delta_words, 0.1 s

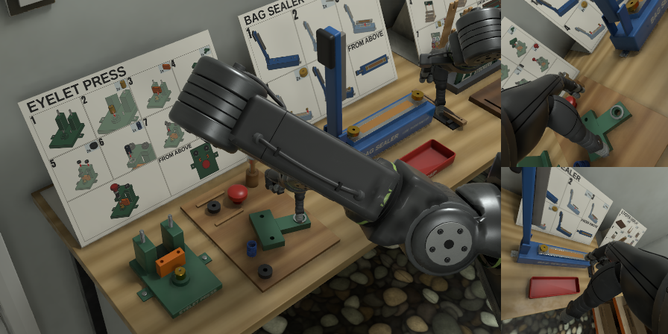R 339 660 909, 0 100 0, -5 0 100, 81, tips 13 -10 103, 18 89 104, 3 89 105, -11 90 102, -24 88 86. L 86 846 819, 0 100 0, 31 0 -95, 81, tips 13 11 103, 20 -89 104, 5 -87 105, -8 -34 55, -18 -32 50. Base. Camera 939, 1 68 73, 100 -1 0

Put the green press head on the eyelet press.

R right 0 L left 1 down 1t500495501i500503501m500501500r500500500l500500499 B500500500
